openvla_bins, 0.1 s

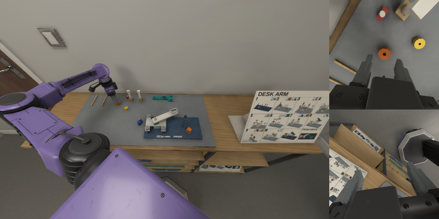R 468 177 258, 0 62 78, -64 60 -48, 94. L -343 -75 755, 1 62 78, 48 68 -55, 48. Base. Head 34 52. Camera 614, 0 -62 -78

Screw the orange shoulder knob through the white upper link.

128 128 128 128 128 128 255 128 128 128 128 128 128 130 128 128 128 128 128
